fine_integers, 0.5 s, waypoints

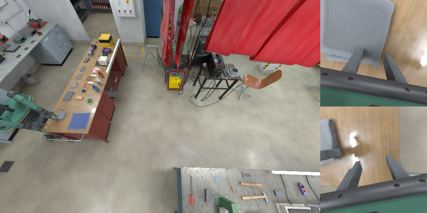R 458 -178 139, 17 27 -95, 14 -96 -25, 60. L 483 -12 89, 1 -5 -100, 9 -99 5, 50. Base. Camera 2165 -641 1745, 0 48 -88, 100 3 2
45802,-17799,13925,-28610,-1691,-2719,5959,48253,-1173,8943,30920,1392,68,5033,0,0,0

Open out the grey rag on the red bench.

45800,-17786,13927,-28669,-1638,-2707,5959,48270,-1173,8975,30973,1409,31,2525,3,-1,4
